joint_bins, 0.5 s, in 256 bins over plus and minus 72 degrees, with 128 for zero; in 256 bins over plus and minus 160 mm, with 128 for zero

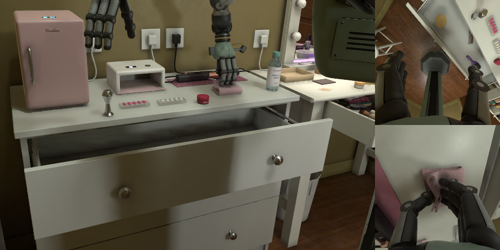R joints -65 124 13 70 -47 42 -29, 436 -593 231, -18 17 -97, -66 71 25, 2, tips 0 -9 144, 23 12 147, 0 11 145, -23 12 147. L joints 126 2 -122 82 -65 40 -101, 561 -3 473, 0 0 -100, 0 -100 0, 126, tips 0 76 145, 23 -74 147, 0 -74 147, -23 -74 147. Torso joints 718. Camera 116 753 624, 30 -87 -39, -94 -34 4

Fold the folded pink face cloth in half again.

128 128 128 128 128 128 128 84 128 105 131 128 142 128 128 152 134 128 142 128 128 128 128 128 128 128 128 255 128 128 128 128 128 128 128 128 128 128 128 128 128
